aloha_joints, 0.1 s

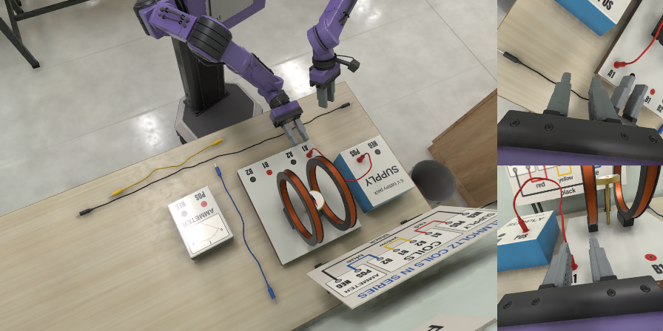R joints 118 0 33 107 -2 102 116, 606 -102 101, 97 -23 -12, -23 -97 0, 28. L joints 111 25 76 97 60 83 60, 574 30 162, 45 -8 -89, 13 -98 15, 28. Torso joints 731. Base. Camera 846 -562 1059, -27 27 -93, 64 77 4
[1.936, 0.444, 1.324, 1.690, 1.043, 1.444, 1.047, 0.30, 2.067, 0.003, 0.571, 1.876, -0.032, 1.781, 2.024, 0.30, 0.731, 0.000, 0.000, 0.000]

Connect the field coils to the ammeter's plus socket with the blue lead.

[1.947, 0.427, 1.344, 1.650, 1.148, 1.534, 0.998, 0.30, 2.076, 0.012, 0.571, 1.885, -0.032, 1.777, 2.023, 0.30, 0.731, 0.000, 0.000, 0.000]
